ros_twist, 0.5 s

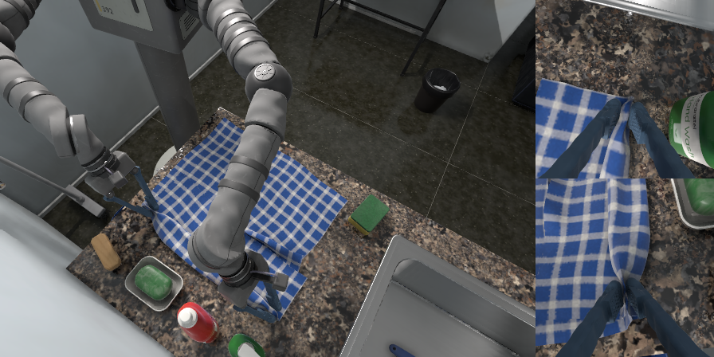R 547 294 33, 10 49 -86, 98 -20 0, 4. L 660 668 37, 17 51 -84, 98 -20 7, 11. Camera 744 660 774, -46 -14 -87, -36 93 4

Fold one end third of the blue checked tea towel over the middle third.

right_twist: {linear: {x: 0.011, y: -0.001, z: -0.011}, angular: {x: 0.01, y: 0.03, z: 0.01}}
right_gripper: {position: 0.034}
left_twist: {linear: {x: 0.003, y: 0.003, z: -0.006}, angular: {x: 0.01, y: 0.00, z: 0.00}}
left_gripper: {position: 0.032}
